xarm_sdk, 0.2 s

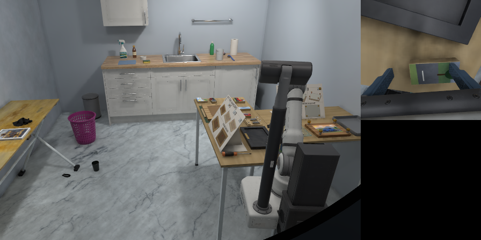R 485 -59 834, 1 -2 -100, 45 -89 2, 109. Base. Camera -1052 489 1802, 90 5 -44, 5 -100 0
arm.set_servo_cartesian([484.8, -59.5, 834.4, 178.6, -0.1, 26.6])
arm.set_gripper_position(846)
base.move(0.0, 0.0, 0.0)

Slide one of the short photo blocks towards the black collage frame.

arm.set_servo_cartesian([484.6, -58.7, 828.4, 179.8, 0.2, 26.6])
arm.set_gripper_position(536)
